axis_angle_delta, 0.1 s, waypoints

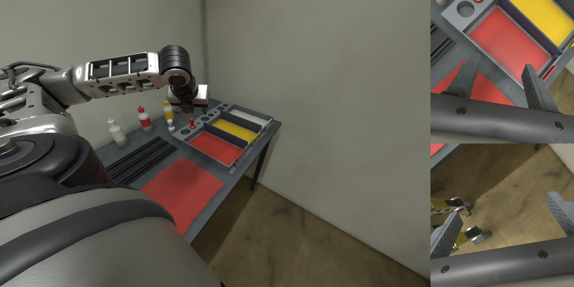R 378 -172 1180, 20 51 -84, 93 -36 0, 110. L 393 410 1110, 48 34 -81, 58 -81 0, 54. Base. Head 42 42. Camera 101 56 1362, 55 50 -67, 67 -74 0

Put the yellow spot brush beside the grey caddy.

right position: 0.0 -0.1 0.0; rotation: -0.17 -0.84 0.52 0.2
left position: 0.1 0.0 0.0; rotation: -0.67 -0.26 0.69 0.7
base: -6.1 0.0 0.5
head: -0.5 0.0
